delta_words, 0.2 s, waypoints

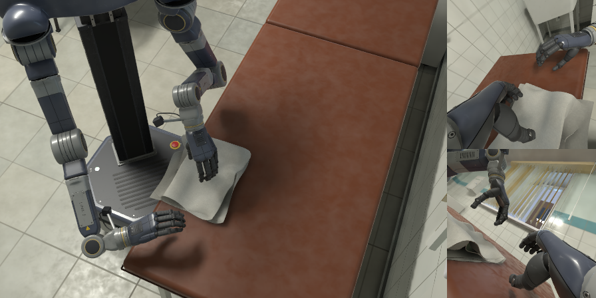R -141 1316 650, 82 53 22, 51 -85 14, 60, tips 15 9 124, 21 84 125, 4 84 125, -13 85 122, -28 87 109. L -77 1264 818, -6 100 -3, -45 0 89, 75, tips 15 -2 125, 21 -92 126, 4 -92 125, -13 -92 121, -28 -93 108. Camera 2073, 0 82 57, 100 0 0

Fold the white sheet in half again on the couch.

R right 0 open 1t500500500i500500500m500500500r500500500l500499500 L left 19 down 5 near 11 ccw 9 open 1t500500500i500500500m500500500r500500500l500499500
